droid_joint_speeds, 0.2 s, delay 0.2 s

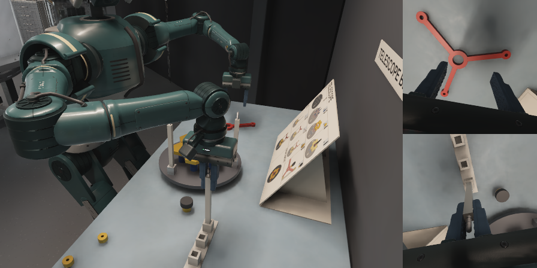R joints 91 53 -92 101 -90 89 -42, 471 -258 952, 1 -2 -100, -100 0 -1, 12. L joints 102 69 -112 115 -90 78 -35, 398 319 911, 0 0 -100, 98 18 0, 69. Torso joints 385. Base. Camera 622 -753 1382, -28 82 -50, 94 33 1

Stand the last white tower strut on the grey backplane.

[0.22, 0.00, 0.02, 0.02, 0.16, 0.16, 0.02, 1.00, -0.01, 0.01, -0.02, 0.01, -0.02, -0.02, 0.00, 0.37, 0.009, 0.000, 0.000, 0.00]
